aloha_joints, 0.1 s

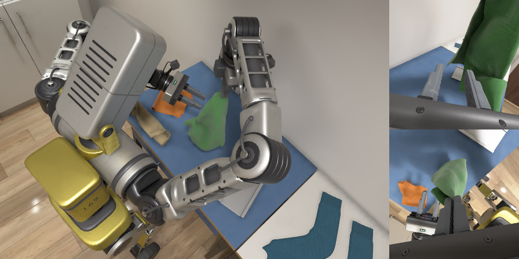R joints 153 27 -122 89 -38 97 89, 380 -140 1202, 0 0 -100, -64 -77 0, 2. L joints 85 45 -90 128 -143 20 50, 403 -51 1049, 36 -90 -23, -93 -38 1, 34. Torso joints 370. Base. Camera -84 -361 1789, 45 28 -85, 67 -73 11
[1.476, 0.791, -1.566, 2.240, -2.501, 0.345, 0.878, 0.31, 2.674, 0.478, -2.135, 1.558, -0.655, 1.688, 1.545, 0.02, 0.370, 0.000, 0.000, 0.000]

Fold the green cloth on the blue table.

[1.649, 0.745, -1.790, 2.097, -2.381, 0.037, 0.786, 0.31, 2.674, 0.478, -2.135, 1.556, -0.654, 1.690, 1.545, 0.04, 0.369, 0.000, 0.000, 0.000]
